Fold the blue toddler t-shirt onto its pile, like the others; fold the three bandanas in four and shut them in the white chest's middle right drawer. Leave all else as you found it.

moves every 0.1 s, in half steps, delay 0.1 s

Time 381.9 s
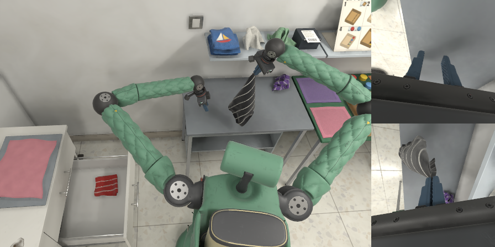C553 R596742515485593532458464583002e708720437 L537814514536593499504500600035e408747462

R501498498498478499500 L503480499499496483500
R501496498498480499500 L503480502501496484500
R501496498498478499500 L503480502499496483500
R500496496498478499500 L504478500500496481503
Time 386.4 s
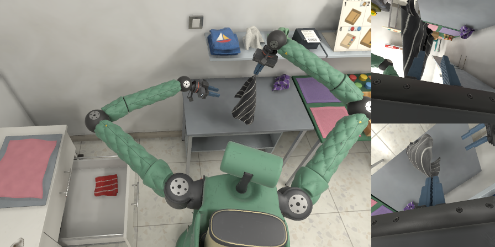C553 R597742515476597507406475525002e705730445 L552788518592539506494500600033e395770454

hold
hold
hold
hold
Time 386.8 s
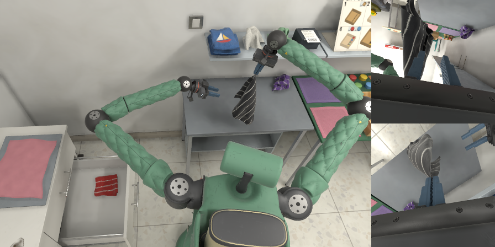C553 R597742515476597507406475525002e705730445 L552788518592539506494500600033e395770454

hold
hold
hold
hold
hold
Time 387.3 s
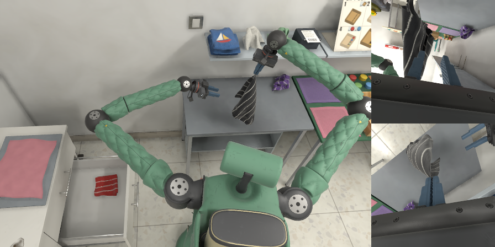C553 R597742515476597507406475525002e705730445 L552788518592539506494500600033e395770454

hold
L511500497500500500503
L522504499
L532508501500500500495
L538510503502500501494
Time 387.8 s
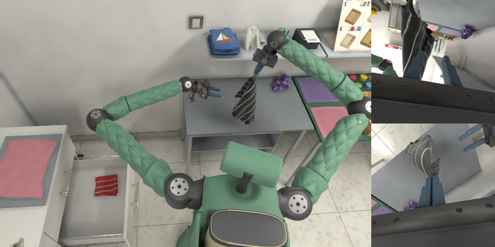C553 R597742515476597507406475525002e705730445 L555789518592538506494500600036e397770455

L543510503
L541510502e533496534
L542512500
L542510500
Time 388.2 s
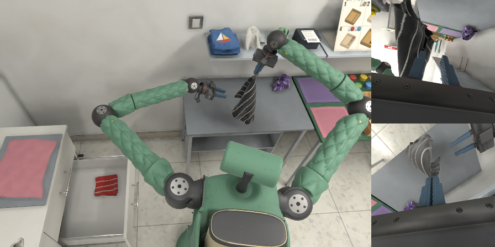C553 R597742515476597507406475525002e705730445 L564792519592539506494499600030e402769461

L542514500
L543512503501498498503
L544512501e538500533
L541512502
